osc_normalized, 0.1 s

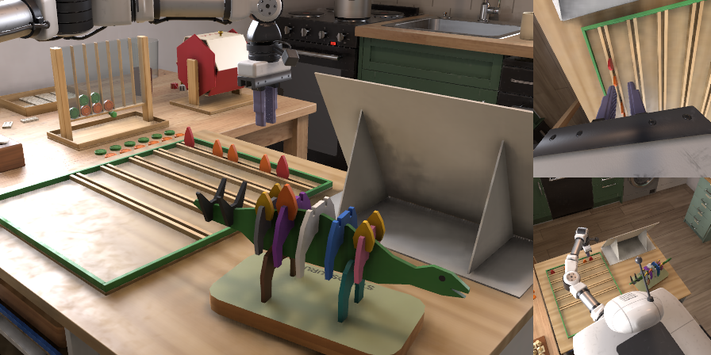R 887 -124 144, -1 -4 -100, -100 7 1, 21. Base. Camera -56 -838 487, 74 56 -37, 60 -80 0

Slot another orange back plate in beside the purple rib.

[0.041, 0.032, -0.092, 0.014, -0.002, -0.005, 0.62, 0.000, 0.000, 0.000]
